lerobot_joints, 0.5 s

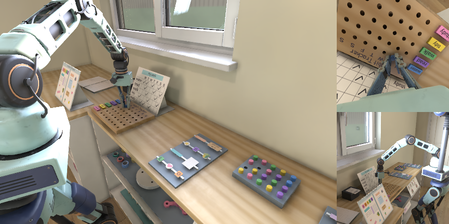R joints -60 62 -3 71 4 47 -6, 349 526 804, 0 1 -100, -89 46 1, 14. Torso joints 380. Base. Camera 204 -481 1281, 33 82 -48, 92 -38 -2
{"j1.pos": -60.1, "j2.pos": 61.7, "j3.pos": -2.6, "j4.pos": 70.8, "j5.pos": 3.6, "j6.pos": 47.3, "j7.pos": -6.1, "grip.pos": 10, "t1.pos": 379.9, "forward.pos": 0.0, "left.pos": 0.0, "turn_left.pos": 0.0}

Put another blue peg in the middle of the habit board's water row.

{"j1.pos": -60.0, "j2.pos": 61.0, "j3.pos": -2.6, "j4.pos": 71.2, "j5.pos": 3.5, "j6.pos": 47.7, "j7.pos": -6.2, "grip.pos": 18, "t1.pos": 380.0, "forward.pos": -0.1, "left.pos": 0.1, "turn_left.pos": 0.0}
